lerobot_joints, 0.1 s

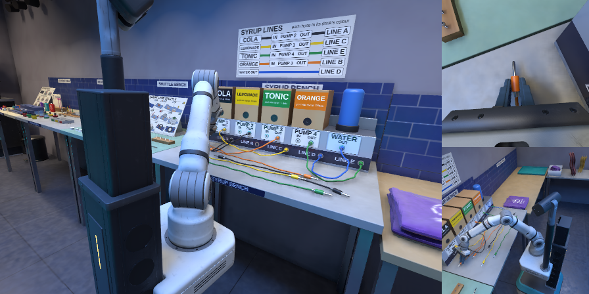R joints -37 34 83 31 45 -64, 554 475 32, 6 50 -86, 99 -13 0, 14. Torso joints 331. Base. Camera -331 -458 348, 72 64 -27, 67 -74 4
{"j1.pos": -37.1, "j2.pos": 34.2, "j3.pos": 83.2, "j4.pos": 31.0, "j5.pos": 44.8, "j6.pos": -64.1, "grip.pos": 13, "t1.pos": 330.9, "forward.pos": 0.0, "left.pos": 0.0, "turn_left.pos": 0.0}

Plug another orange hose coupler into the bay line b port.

{"j1.pos": -37.1, "j2.pos": 30.8, "j3.pos": 82.9, "j4.pos": 29.2, "j5.pos": 48.1, "j6.pos": -61.7, "grip.pos": 0, "t1.pos": 330.9, "forward.pos": -0.1, "left.pos": 0.0, "turn_left.pos": 0.0}
